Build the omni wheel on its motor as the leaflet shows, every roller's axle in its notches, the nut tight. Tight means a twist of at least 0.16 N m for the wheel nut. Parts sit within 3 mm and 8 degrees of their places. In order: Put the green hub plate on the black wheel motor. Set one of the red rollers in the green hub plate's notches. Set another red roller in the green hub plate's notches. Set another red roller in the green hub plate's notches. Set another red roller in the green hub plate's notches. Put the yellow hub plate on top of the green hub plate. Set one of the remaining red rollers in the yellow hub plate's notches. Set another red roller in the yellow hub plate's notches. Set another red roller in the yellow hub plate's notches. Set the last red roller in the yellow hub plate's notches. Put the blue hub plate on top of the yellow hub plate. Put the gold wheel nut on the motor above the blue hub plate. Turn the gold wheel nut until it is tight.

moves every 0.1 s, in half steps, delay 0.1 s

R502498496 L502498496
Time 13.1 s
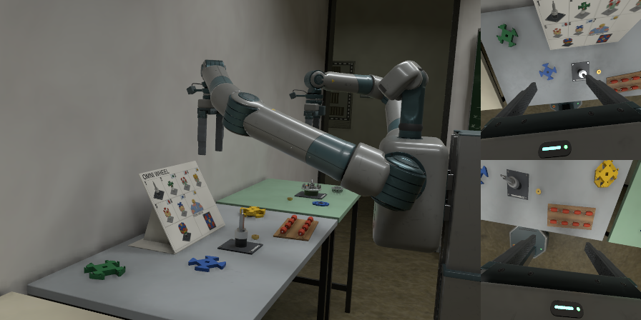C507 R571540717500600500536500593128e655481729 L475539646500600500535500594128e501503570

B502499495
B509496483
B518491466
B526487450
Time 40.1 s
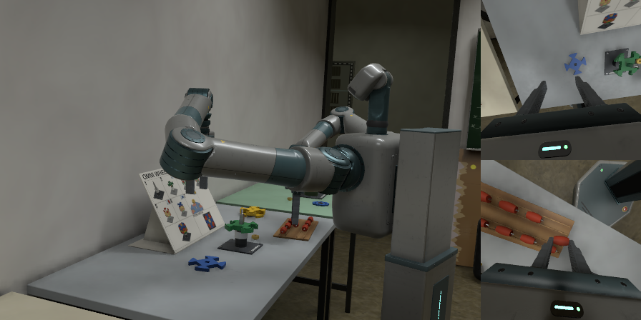C507 R556611703501600500497500400039e611512760 L467563599500600501539499592074e468525520

R443468470498454501500e447484475 L487504469
R442470468498454501500 L497500485
R440470469498454501500
R439472468501452502500
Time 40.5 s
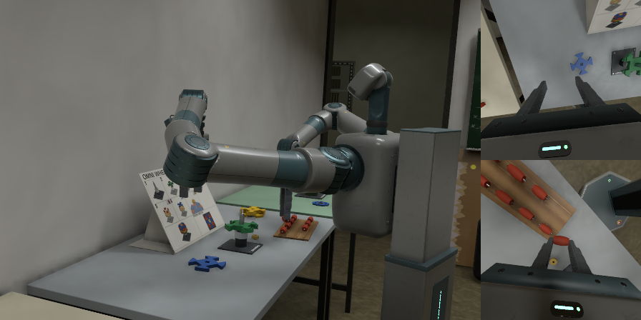C507 R545606698501600500525500403039e601508755 L464565593500600501539499592074e471528514

R439474468501452502500 L503498500
R439476468500452503500
R439476468498454501500
R439478468498454501500
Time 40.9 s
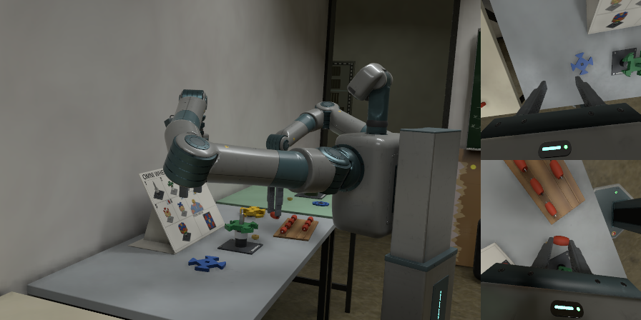C507 R534601692500600500551500414039e592507750 L464565593500600500539500592074e471528514

R438480466500454500500
R436480467501454502500e444502461
R436482467501454502500e446502460
R439484468501454502500e447508462
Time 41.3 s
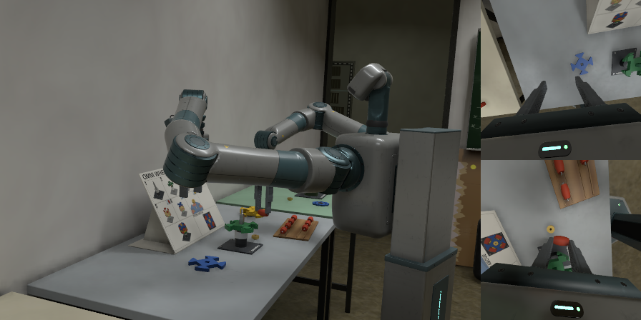C507 R523598686501600500573500432039e582508744 L464565593500600500539500592074e471528515

R442488468498456501500e447514462
R450494472498460501500
R458500476498466501500
R471508484501476502500
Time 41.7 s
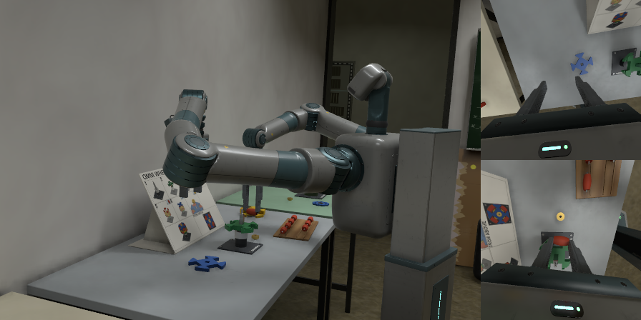C507 R512597681501600500588499453039e574509738 L464565593500600500539500592074e471528515

R483516490501486502500
R493518498
R499516498
R503508500
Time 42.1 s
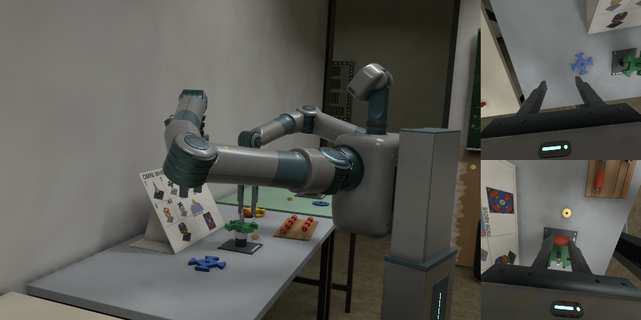C507 R509599680500600500592500461039e570512736 L464565593500600500539500592074e471528515

hold
hold
R503498500500498500500
hold
hold
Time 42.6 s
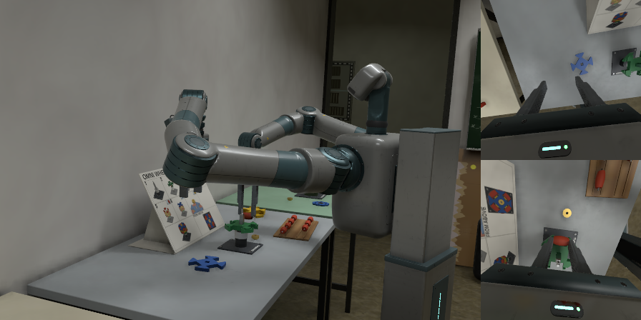C507 R509600680500600500592500461039e570512736 L464565593500600500539500592074e471528515

hold
hold
hold
L506498501
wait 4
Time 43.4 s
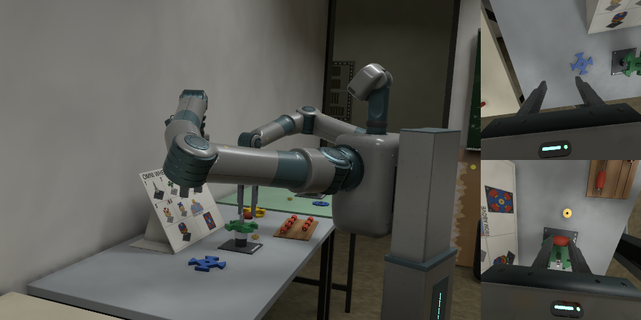C507 R509600680500600500592500461039e570513736 L464565594500600500539500592074e471528515

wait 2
R500498497
R500498493500502500500
R500500493
R500502497
R503506500
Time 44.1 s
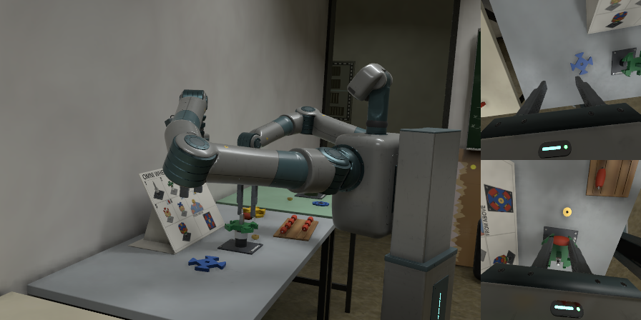C507 R508600679500600500592500461039e569513735 L464565594500600500539500592074e471528515

R503510500
R503514500
R503518500
R503518500
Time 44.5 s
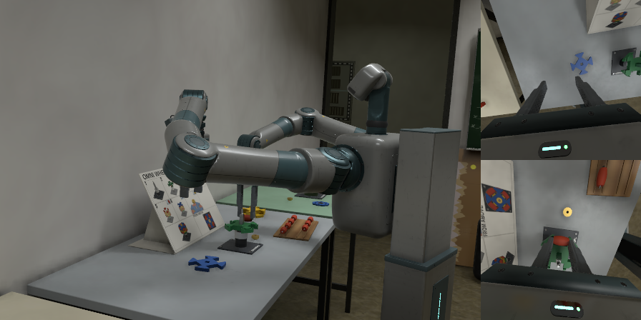C507 R508602679500600500592500461039e569514735 L464565594500600500539500592074e471528515

R503516500
R503510500
R503506500
hold
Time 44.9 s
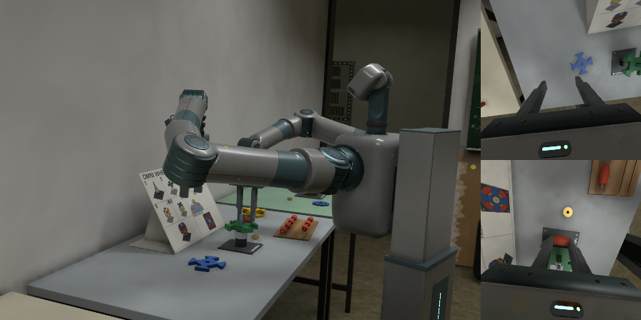C507 R508605679500600500592500461039e568516735 L464565594500600500539500592074e471528515

hold
hold
R503500500500500500514
R503498500500500500513
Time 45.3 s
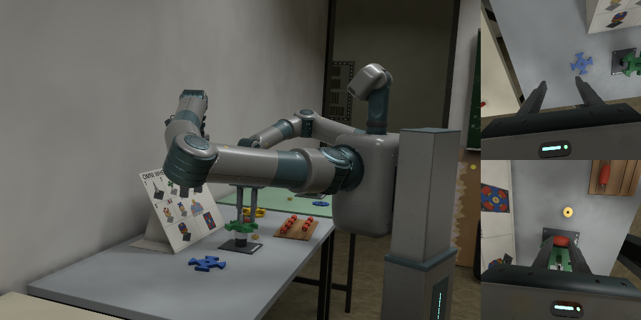C507 R508606679500600500592500461041e568516735 L464565594500600500539500592074e471528515

hold
R503498498
R503496498
R502490499
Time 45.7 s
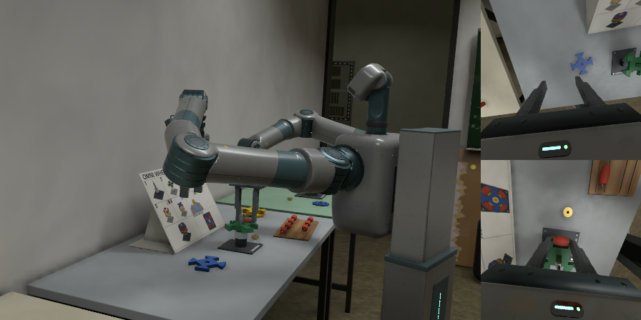C507 R508606679500600500592500461052e568516735 L464565594500600500539500592074e471528515

R503480500500498500500
R506470505500492500500
R513464508500484500500
R521466515500474500500
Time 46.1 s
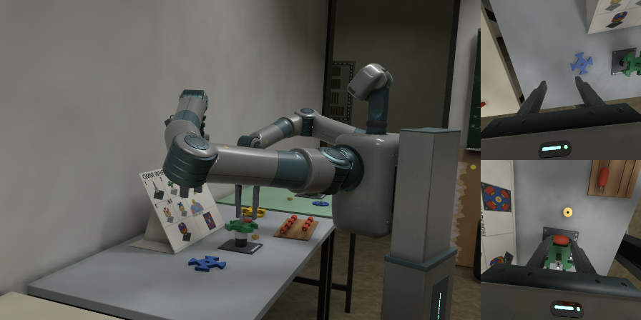C507 R509602679500600500593500464052e569514736 L464565594500600500539500592074e471528515

R528474521500466500500
R536484528500460500500
R540494535500456500500e537502533
R543500535500454500500e540502535
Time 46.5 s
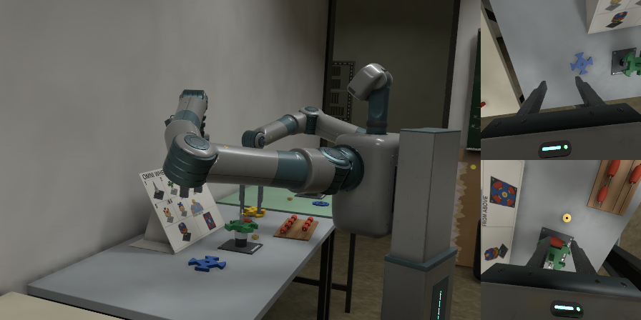C507 R513598683500600500598500483052e573513739 L464565594500600500539500592074e471528515

R543504535500454500500
R543506535500454500500
R545508534500454500500
R543510535500454500500
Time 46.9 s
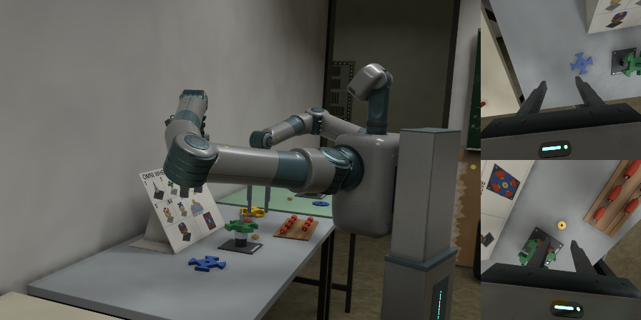C507 R520599689500600500599500511052e580514745 L464565594500600500539500592074e471528515

R543512535500454500500
R542512534500454500500
R542514534500454500500
R542514534502454499500
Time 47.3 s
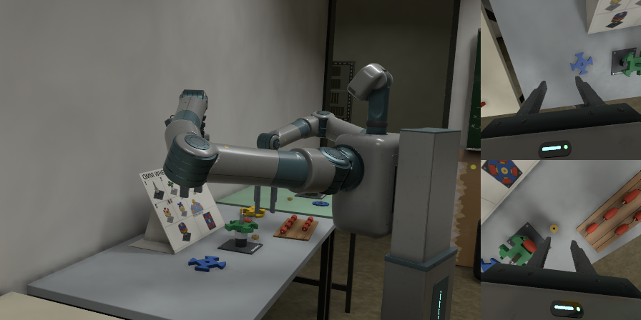C507 R527602695500600500593500538052e588517751 L464565594500600500539500592074e471528515

R542516534502454499500
R542516534500456500500e542512524
R542518534500456500500
R542518534500454500500
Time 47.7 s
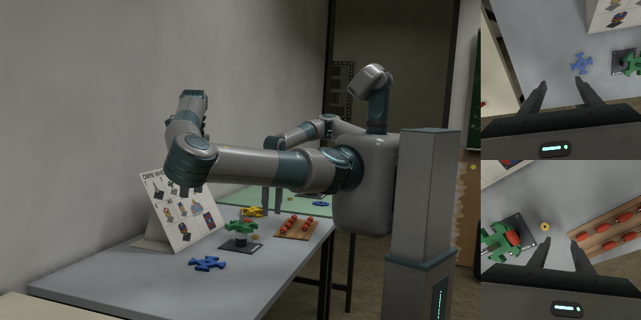C507 R534605701500600500579500562052e595519756 L464565594500600500539500592074e471528515

R541520532500454500500 L503496500
R541522532500454500500
R538524532500456500500
R537524530502456499500
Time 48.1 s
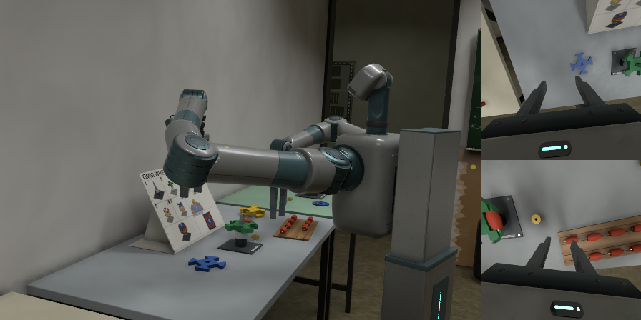C507 R542609707500600500556501583052e606523761 L464565594500600500539500592074e471528515

R535526527502458499500
R528526521502464499500
R522524516500470500500
R514516509500478500500
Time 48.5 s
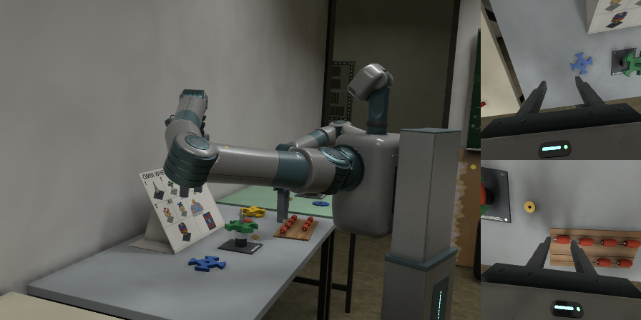C507 R546614711500600500536500593052e611527763 L464565594500600500539500592074e471528515

R509510506500486500500
hold
R503502500
hold
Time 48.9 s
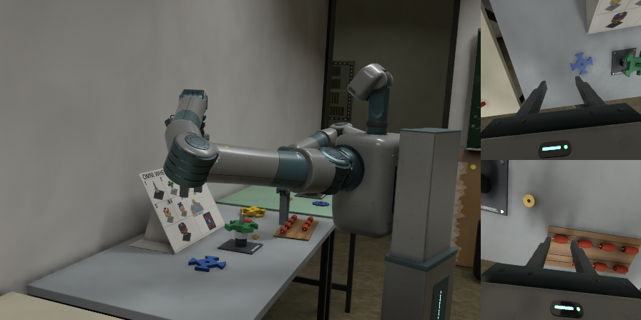C507 R547615712500600500530500595052e612528763 L464565594500600500539500592074e471528515

hold
R503504500e497500500
R504512499e497502500
R504522499
R506528498
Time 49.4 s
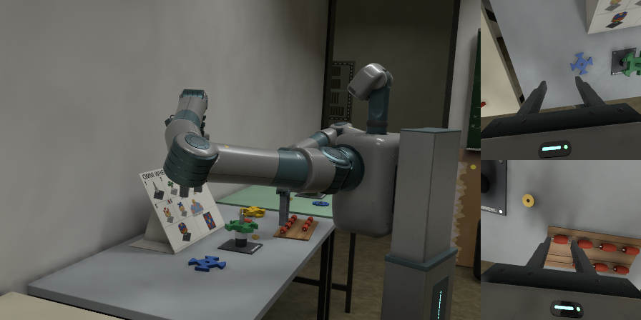C507 R547616712500600500530500595052e612528763 L464565594500600500539500592074e471528515

R504526499
R503520500
hold
R503504500
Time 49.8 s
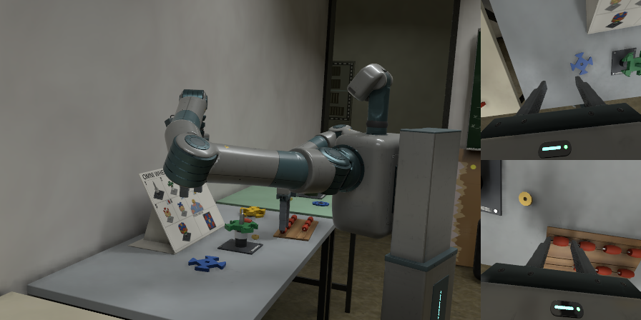C507 R548621712500600500530500595052e611531763 L464565594500600500539500592074e471528515

hold
R503500500500498500460
R503498500500498500460
R503498500500500500461
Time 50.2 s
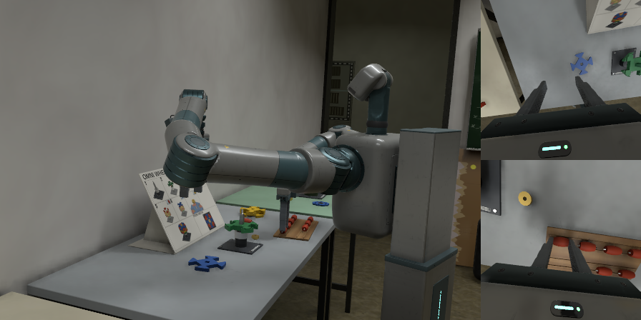C507 R548621712500600500529500596039e611531763 L464565594500600500539500592074e471528515

hold
hold
R502492499
R499482496
R492464486
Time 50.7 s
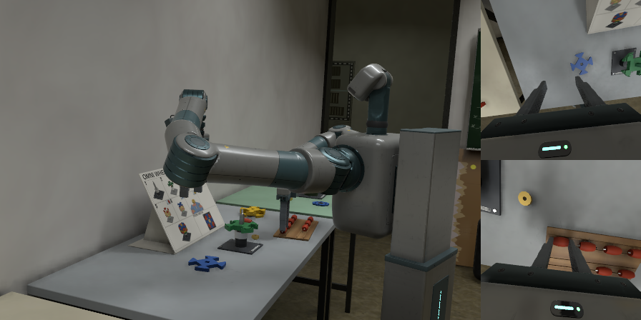C507 R548621712501600500530500596039e611531763 L464565594500600500539500592074e471528515

R484450472500502500500
R473440453500504500500
R460436435e433456470
R449438421500504500500e415456458
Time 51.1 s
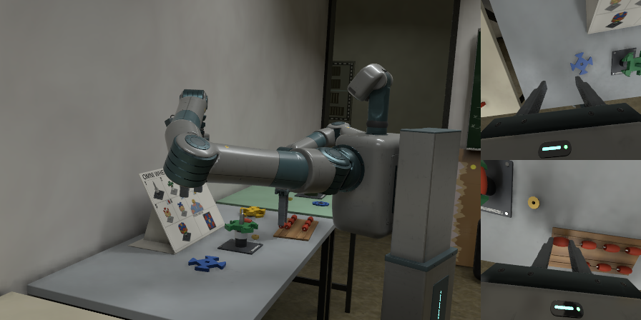C507 R545614708500600500531500595039e607527762 L464564594500600500539500592074e471528515

R443440413500506500500e406458450
R441446407498506501500e407464444
R440450405498506501500
R438458402498504501500
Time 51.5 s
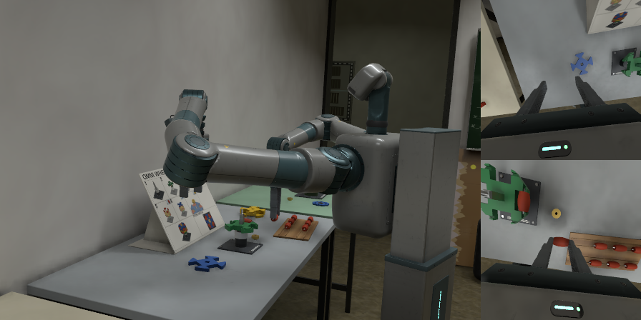C507 R534603691501600500534499594039e588518751 L464565594500600500539500592074e471528515

R438462402498506501500
R437470405
R441478409500506503500
R450490422e431490434
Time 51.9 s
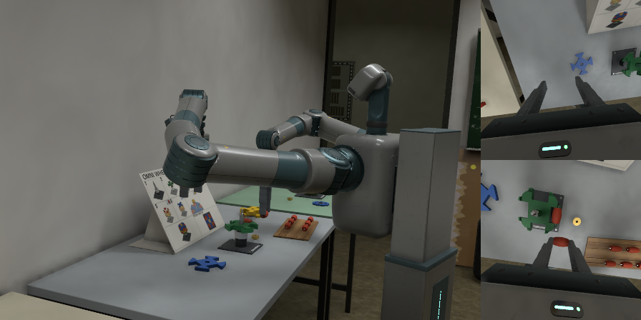C507 R522597675501600500537500593039e572515739 L464565594500600500539500592074e471528515

R462502438500504500500e445496446
R476514461e462508466
R489522478498502501500
R497522492
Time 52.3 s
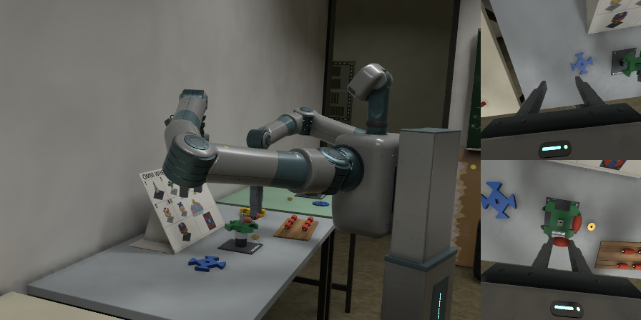C507 R516597665501600500539499592039e565514732 L464565593500600500539500592074e471528515

R500516497
R502508499
hold
hold
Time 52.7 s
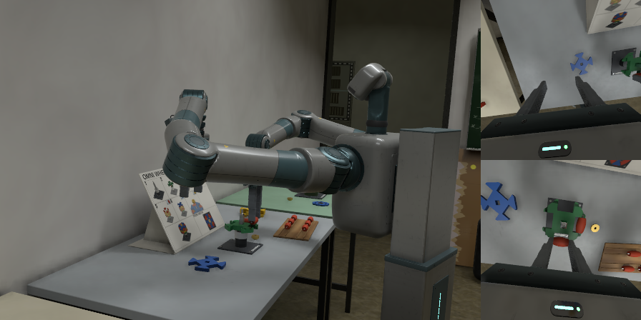C507 R515600664500600500539500592039e564516731 L464565594500600500539500592074e471528515

hold
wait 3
R504500499
R504502499
R504506499
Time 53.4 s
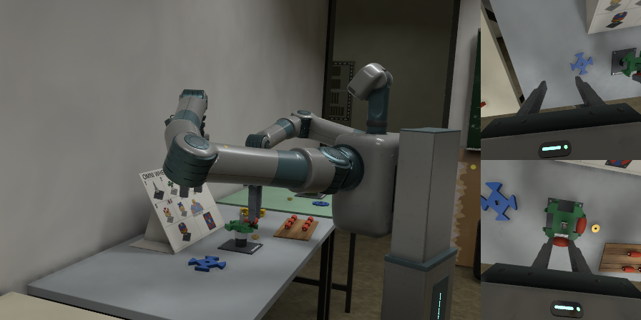C507 R515600664500600500539500592039e564517731 L464565594500600500539500592074e471528515

R504510499
R504514499
R503516500
R503516500
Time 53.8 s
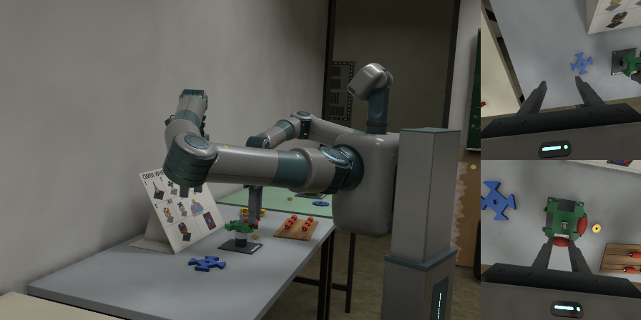C507 R515603664500600500539500592039e564518731 L464565594500600500539500592074e471528515

R503514500
R503510500
R503506500
hold
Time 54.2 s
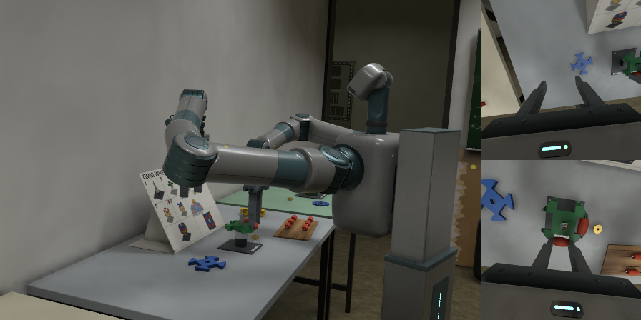C507 R515605664500600500539500592039e564520732 L464565594500600500539500592074e471528515

hold
hold
R503498500500500500514
R503498500500500500513
hold
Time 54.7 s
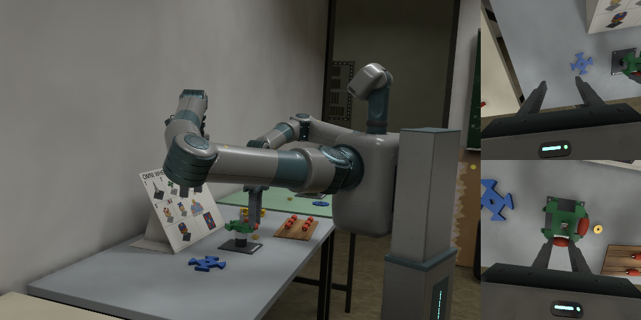C507 R515606664500600500539500592053e563520732 L464565594500600500539500592074e471528515

hold
R503494500
R503484500
R508470507
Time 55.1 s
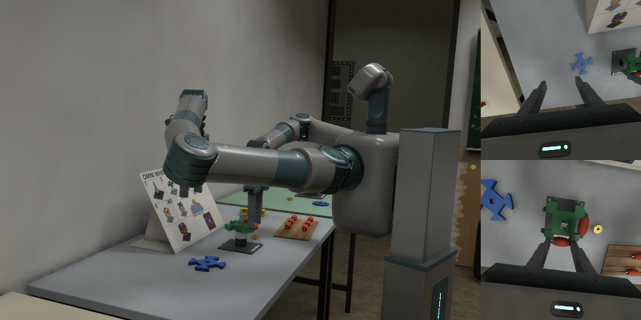C507 R515605664500600500539500592052e564519732 L464565594500600500539500592074e471528515

R513454518
R527448540500498500500
R540452565500496500500
R555466589e581478567
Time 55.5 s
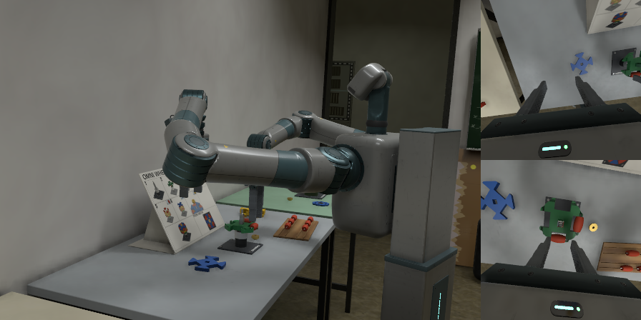C507 R517599666500600500539500592052e567516734 L464565594500600500539500592074e471528515

R565482606500496500500
R571500614500496500500
R571512617502494499500
R571522617
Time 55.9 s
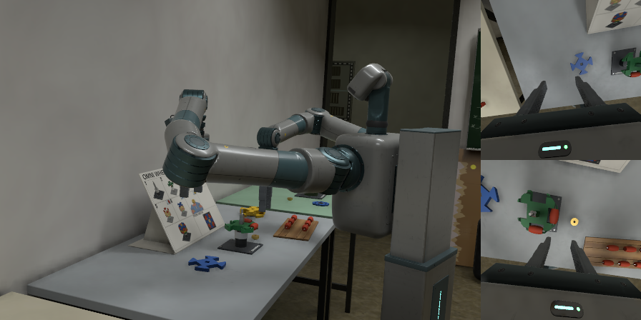C507 R527595683499600499537501593052e583514747 L464565594500600500539500592074e471528515

R570528615502496499500e608526562
R570534615500496500500e613526556
R569538613500494500500
R566544610
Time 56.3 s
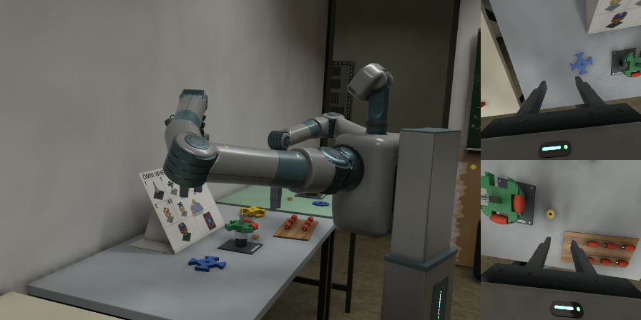C507 R539600703500600500534500594052e602518758 L464564594500600501539500592074e471528515

R563548603502496499500
R556550590502496499500 L503498500
R546550573
R532544551
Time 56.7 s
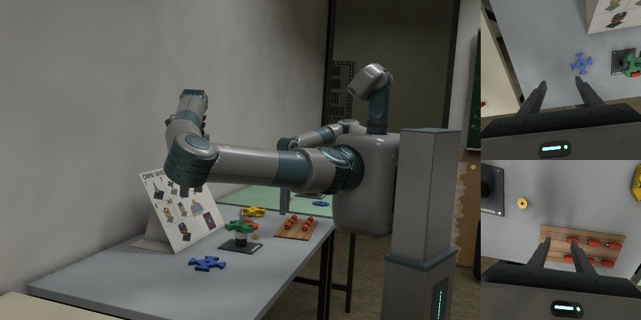C507 R549608722500600499531501595052e621525765 L464564594500600500539500592074e471528515

R521534532503498500500
R511520514
hold
R503500500500500500500
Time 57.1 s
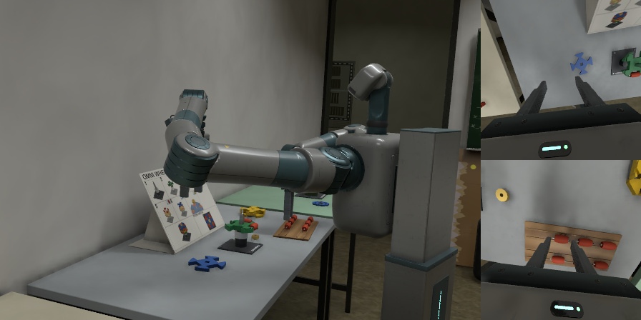C507 R554615729500600500530500595052e627530767 L464565594500600500539500592074e471528515

hold
hold
R503506500
R503514500e494502499
R504524499
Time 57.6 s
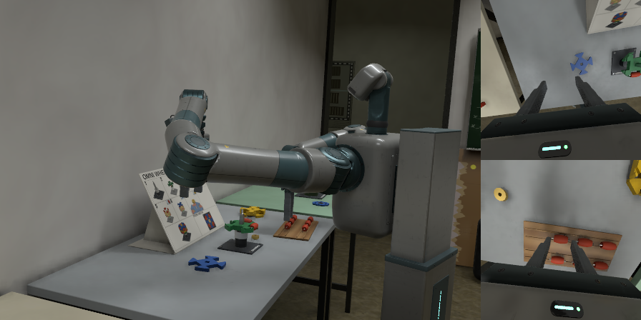C507 R554616729500600500530500595052e628530767 L464565594500600500539500592074e471528515

R503528498
R504526499
R503520500
hold
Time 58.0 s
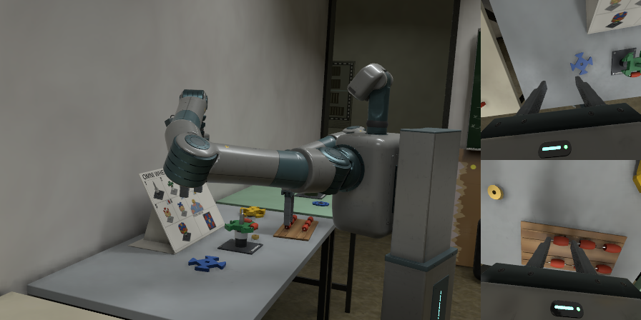C507 R554620729500600500530500595052e627532767 L464565594500600500539500592074e471528515

hold
hold
R502498499500500500460
R502500499500500500460
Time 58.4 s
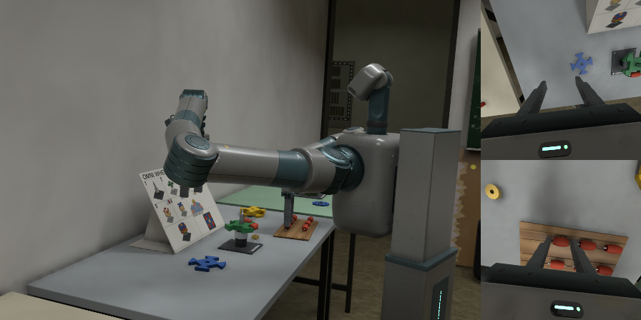C507 R554621729500600500530500595052e627533767 L464565594500600500539500592074e471528515

R502500499500500500460
R503500500500500500490
R503498500500500500490
R500490500500500500490
R496480501
R480464497
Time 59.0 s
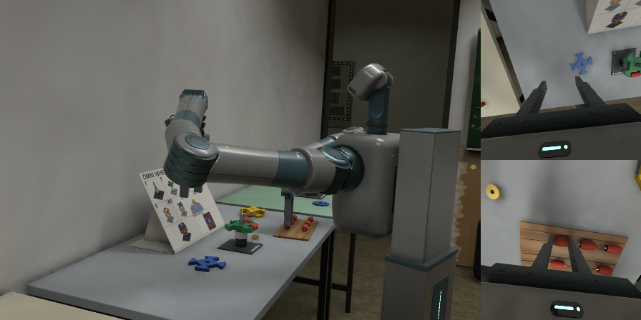C507 R553620729501600500530500595039e626532767 L464565594500600500539500592074e471528515

R462452496500502500500
R435444489500504500500
R414444481
R396448470501504502500e401466471
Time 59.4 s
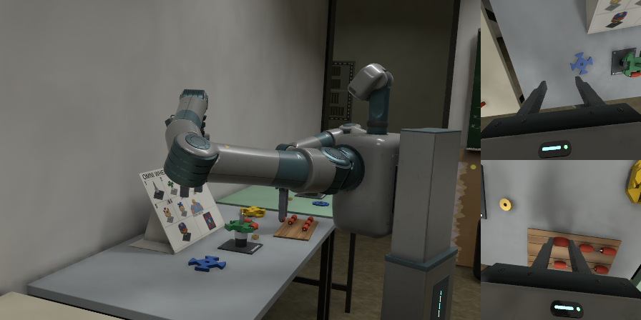C507 R546613728501600500531500595039e622529766 L464565594500600500539500592074e471528515

R390454462501504502500
R389456450
R392460441500504503500
R397464431
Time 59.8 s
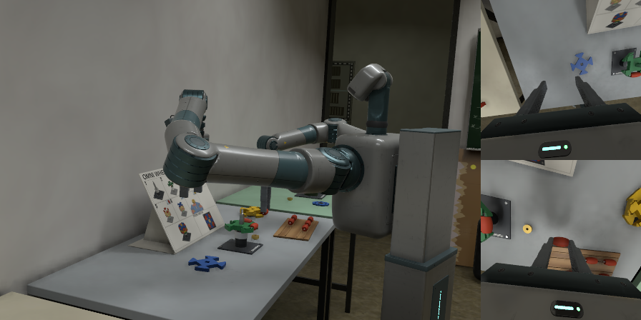C507 R527605721501600500533500594039e603524760 L464565594500600500539500592074e471528515

R401468424500504503500
R409472413500504500500e394486434
R416474403500504500500e398484429
R426476396501504502500e403486425
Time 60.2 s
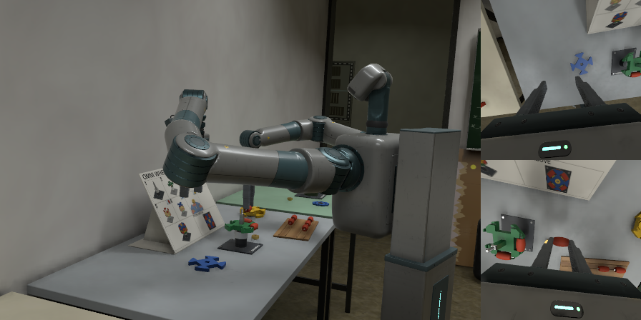C507 R509600707501600500535500593039e585521750 L464565594500600500539500592074e471528515

R434480390500504503500e413490425
R445484389500504503500
R454490390
R466496400500504500500
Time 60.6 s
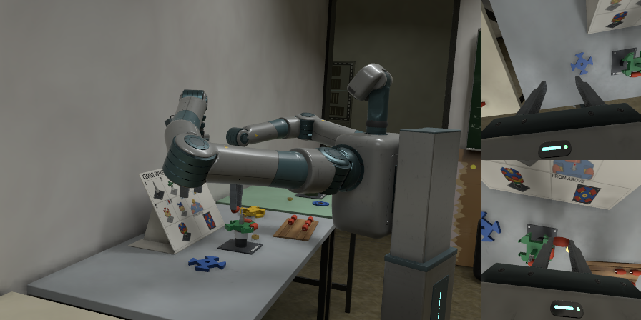C507 R497597688500600500538500593039e569519737 L464565594500600500539500592074e471528515

R478502417
R489510441
R496516464
R501518482
